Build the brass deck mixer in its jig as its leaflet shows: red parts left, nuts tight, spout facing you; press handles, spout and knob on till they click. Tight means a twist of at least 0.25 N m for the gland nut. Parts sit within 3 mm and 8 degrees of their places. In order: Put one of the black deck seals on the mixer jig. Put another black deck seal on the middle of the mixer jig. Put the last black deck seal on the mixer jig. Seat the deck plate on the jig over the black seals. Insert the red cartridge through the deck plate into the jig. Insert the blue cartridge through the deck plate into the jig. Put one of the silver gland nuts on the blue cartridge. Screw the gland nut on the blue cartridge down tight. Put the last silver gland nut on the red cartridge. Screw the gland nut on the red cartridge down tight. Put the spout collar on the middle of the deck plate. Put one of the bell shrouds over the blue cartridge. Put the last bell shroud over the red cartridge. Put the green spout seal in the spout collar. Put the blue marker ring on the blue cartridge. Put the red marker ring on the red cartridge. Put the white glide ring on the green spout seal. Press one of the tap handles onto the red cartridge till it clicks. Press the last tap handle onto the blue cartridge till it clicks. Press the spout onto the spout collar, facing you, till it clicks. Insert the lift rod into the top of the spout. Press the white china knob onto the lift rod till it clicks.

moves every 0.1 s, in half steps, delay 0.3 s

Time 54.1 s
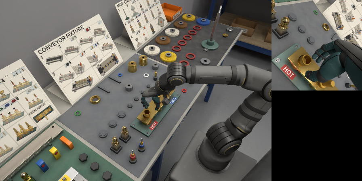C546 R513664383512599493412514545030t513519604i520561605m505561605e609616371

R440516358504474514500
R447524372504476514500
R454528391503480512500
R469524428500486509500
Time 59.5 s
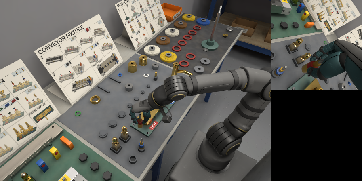C546 R505657371500600500403500524013t513526604i520551605m505552605e609616373

R520516566
R511508537
hold
R500500504502502499500
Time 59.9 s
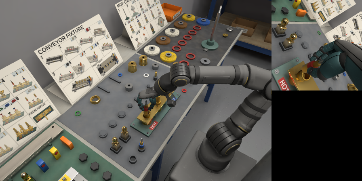C546 R510661387500600500403500525013t513526604i520551605m505552605e614619375

hold
hold
hold
hold
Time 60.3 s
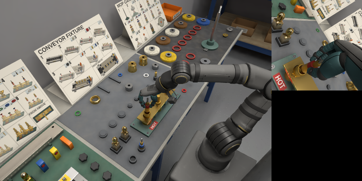C546 R511661388500600500403500526013t513526604i520551605m505552605e614620375

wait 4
R500502500
R500506500503500501500
R500510500
R500512500
R500512500
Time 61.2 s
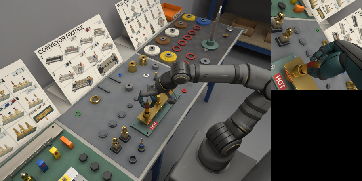C546 R511661388500600501403500526013t513526604i520551605m505552605e614619375

R500512500
R499514503
R499516503
R499520503
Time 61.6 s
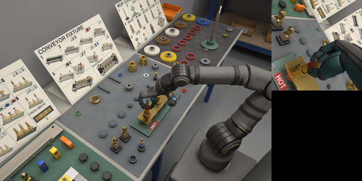C546 R511663388500600502403499526013t513526604i520551605m505552605e615620375

R500522500e503502505
R500524500
R500524500
R498520501
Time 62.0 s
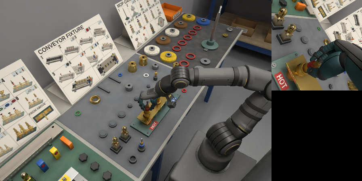C546 R511666388500600502403500526013t513526604i520551605m505552605e615620374

hold
hold
hold
Rt501507498i499496499m500496498
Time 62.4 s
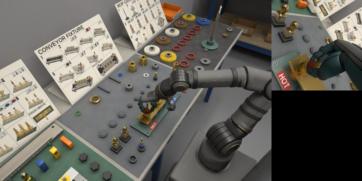C546 R511669388500600502403499526013t513526604i520551605m505552605e615620375

Rt500502500i500499500m500499500
Rt500499500i500501500m500501500
Rt500499500i500501500m500502500
Rt500498500i500502500m500502500
Rt500498500i500503500m500503500
R501500502t500495500i500506500m500506500
Ri500506500
Rt500497500
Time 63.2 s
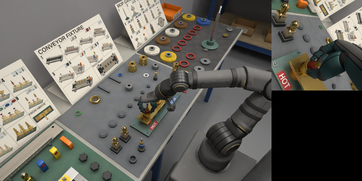C546 R511670388500600502403499526018t513523604i521554605m505554605e615620375

hold
hold
Ri499500500
hold
hold
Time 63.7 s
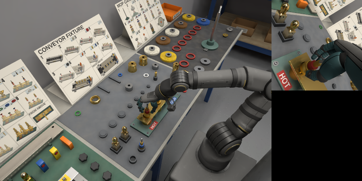C546 R511670388500600502403499526028t513519604i520559605m505560605e615620375

R498476501t500498500i500502500m500502500
R496456497
R493450479500498500500
R484464457
R476490425498496501500
R471512399
R471526381497496499500e469482486
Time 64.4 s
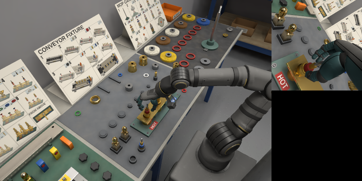C546 R510664387500600502403499526031t513518604i520561605m505561605e614619375

R477532376497496499500e466482485
R483530384497496499500
R490526403497496499500
R495516436
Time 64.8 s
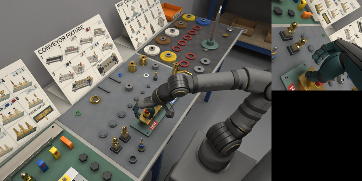C546 R506665372500600501403500524031t513517604i520561605m505561605e610616372

R497508466
hold
hold
hold
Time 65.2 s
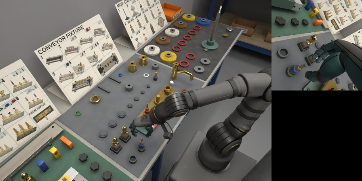C546 R504669357500600501403500522031t513517604i520561605m505561605e606615370

hold
R501528502
R502554504
R501578502
R501580502498500501500
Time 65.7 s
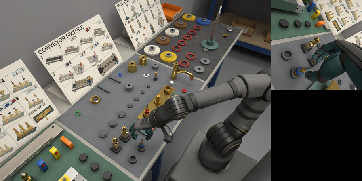C546 R504669356500600500403500522031t513517604i520561605m505561605e606614370

R501560502
hold
hold
Rt500503500i500497500m500497500
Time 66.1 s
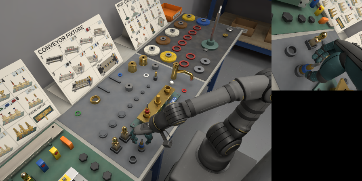C546 R504680356500600500403500522031t513517604i520561605m505561605e605613368

Rt500505500i500495500m500495500
Rt500505500i500495500
Rt500505500i500495500m500495500
Rt500504500i500495500m500495500
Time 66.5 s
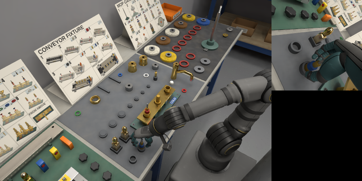C546 R504683356500600500402500522029t513518604i520560605m505560605e604613368

Rt500504500i500495500m500495500
Rt500504500i500495500m500495500
Rt500499500i500494500m500495500
Rt500502499i500498499m500499499
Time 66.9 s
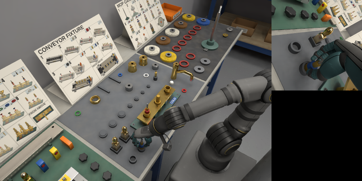C546 R504683356500600500402500522018t513524604i520554605m505554605e604613368

Rt500507498i499498499m500498499
Rt501513496i499498498m500498498
Ri499496498m500496498
Rt501511497i499495498m500495498
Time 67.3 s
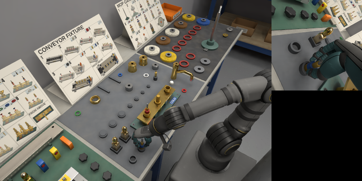C546 R504683356500600500402500522015t513523605i520551606m505551605e604613368

Ri499494499m500494498
hold
hold
hold
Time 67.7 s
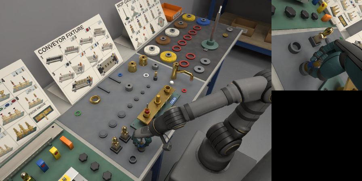C546 R504683356500600500402500522013t513526604i520552605m505552605e604613368

R499472503
R500442504
R503410521500502500500e524512522
R507394543500504500500e528516527
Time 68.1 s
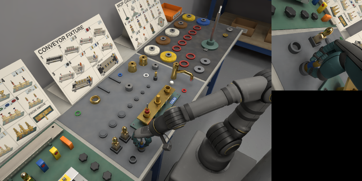C546 R504683356500600500402500522013t513526604i520551606m505552605e604613368

R511386566500508500500e529516524
R514386582500510500500e525514519
R515388590500510500500e518512514
R517392594502510499500e511508510
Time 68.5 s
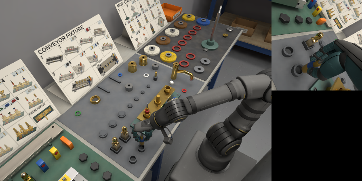C546 R505670360500600500403500523013t513526604i520551606m505552605e609616371

R522404600502512499500e511508508
R529422605502514499500
R541450616500516500500
R550478622500516500500
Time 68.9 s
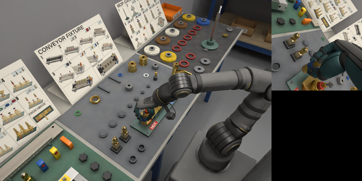C546 R508653373499600500404500529013t513526604i520551606m505552605e611617373

R562504623500516500500
R568522623500516500500e543528507
R573536618502516499500e545530506
R574544616502516499500e544532504
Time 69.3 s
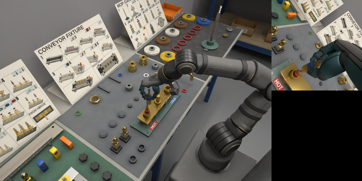C546 R514645390499600499407500536013t513526604i520551606m505552605e615620374

R574554611501516497500e542530500
R571558606499516498500e537528498
R564560594499514498500e530524499
R553552577500512500500
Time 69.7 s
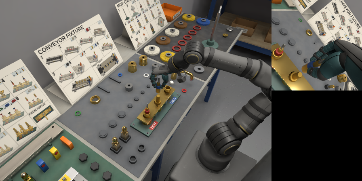C546 R526650409499600500410499544013t513526604i520551606m505552605e623625374

R534538550502508499500
hold
hold
hold
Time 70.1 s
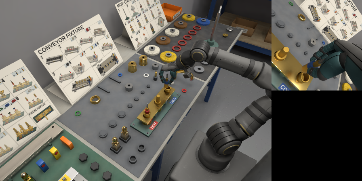C546 R536659423500600499414500550013t513526604i520551606m505552605e627628374

R499500503
hold
hold
R500502500500500504500
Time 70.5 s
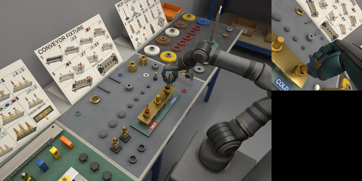C546 R537661425500600500414500552013t513526604i520551606m505552605e627628374

R500506500501500506500
R500510500501500506500
R500512500
R498512501
R500512500
R499514503
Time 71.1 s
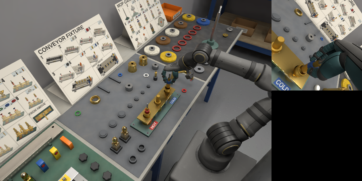C546 R537662425497600500414497552013t513526604i520551606m505552605e628629373

R501516502
R498520501
R498522501t502510498i499494498
R498526501
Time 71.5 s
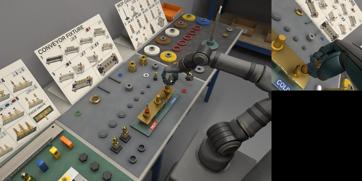C546 R537664425497600501414497552013t513526604i520551606m505552605e629630373

R498526501
R500520500
hold
hold
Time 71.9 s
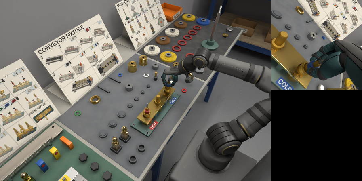C546 R537668425497600500414497552013t513525605i520551606m505552605e629630373

hold
Rt501508498i499496499m500496499
Rt500503499i500499499m500499499
Rt500499500i500501500m500501500
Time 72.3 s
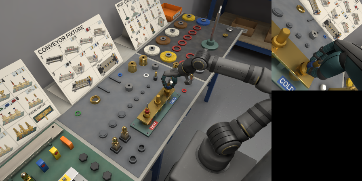C546 R537669425497600501414497552013t514526605i520551606m505551605e629630373

Rt500498500i500501500m500501500
Rt500498500i500502500m500502500
Rt500497500i500502500m500502500
Rt500495500i500507500m500506500
Rm500506500
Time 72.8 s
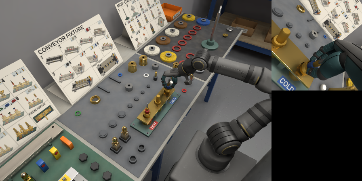C546 R537670425497600501414497552016t513524605i520553606m505553605e629630373

hold
Rm500502500
hold
Rt499500500
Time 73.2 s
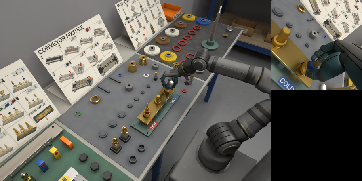C546 R537670425497600501414497552027t513520605i520559606m505559605e629630373

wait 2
R498470505t500495500i500505500m500505500
R497438512500502500500t500490500i500510500m500510500e490494511
R493404528500506500500t500489500i500510500m500511500e477484517
R492392544500510500500
R487416561500514500500
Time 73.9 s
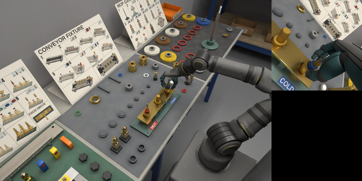C546 R537668425497600501414497552032t512517605i520562606m505562605e629629373

R485456577499518498500
R482504599499522498500
R479538616499526498500
R476560628501530497500e431478546
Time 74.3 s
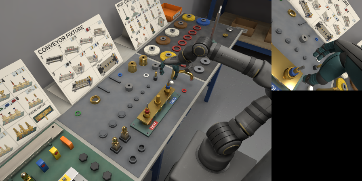C546 R536653432497600501417497556050t512508605i520570606m505571605e622625377

R476568633501532497500
R477572634502532499500
R477572634502532499500
R477576634502530499500
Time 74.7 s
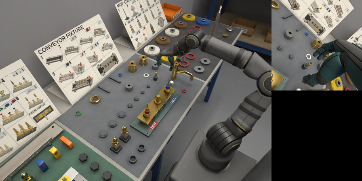C546 R533658449498600499426499567051t512508605i520570606m505571605e612621383

R477576630501530497500
R480574618501528497500
R482566599503524496500
R488548565
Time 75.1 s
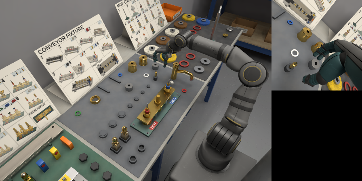C546 R530669470499600499438500578051t512508605i520571606m505571605e601624396

R493528536
hold
hold
hold
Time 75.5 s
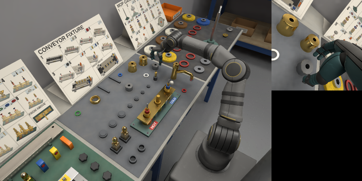C546 R528678484500600499447501585051t512508605i520571606m505571605e594629404

hold
R499516498
R498530496
R498544496
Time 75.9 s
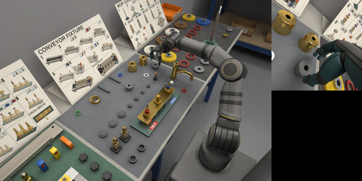C546 R528679485500600500448500585051t512508605i520571606m505571605e594630404

R499548498
R500536500
hold
hold
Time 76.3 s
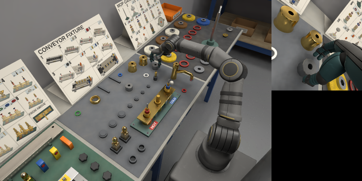C546 R527685485500600500448500585051t512508605i520571606m505571605e594630405

Rt500503500i500498500m500497500
Rt500508500i500492500m500491500
Rt500512500i500489500m500488500
Rt500511500i500489500m500489500
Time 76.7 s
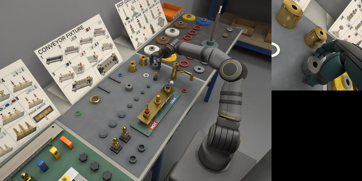C546 R527687485500600500448500585050t512508605i520570606m505571605e594631405

Rt501509499i499496499m500496499
Rt502523494i498490497m500491496
Rt504536486i498484495m499485493
Rt504536485i498482495m499483493
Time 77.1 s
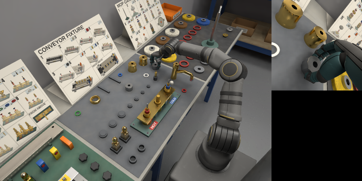C546 R527687485500600500448500585035t512515605i521562606m505562606e594631405

Rt504537484i498479494m499480493
Ri497478494
Rt504535485m500481493
Rt503533488i497480495m500483494
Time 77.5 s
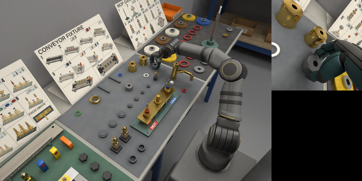C546 R528687485500600500448500585032t513518604i521563605m505562605e594631405

Rt502529490i498484496m500485495
Rt502525492i498485497m500487496
Rt501522494i499487498m501489497
R499494498500502500500t501519495i499489498m501490497
R501470488500504500500t501518495
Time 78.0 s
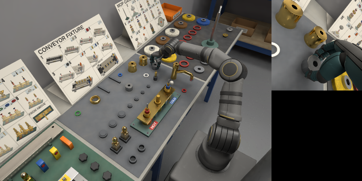C546 R527687485500600500448500585032t513517604i520563605m504562605e594631405

R503442474500506500500t501517496m500491497
R508410452500510500500t502521494i498488497m500489496
R513392428501514502500t502526492i498486496m499487495
R516388406500520500500t503529491i498485496m499486495
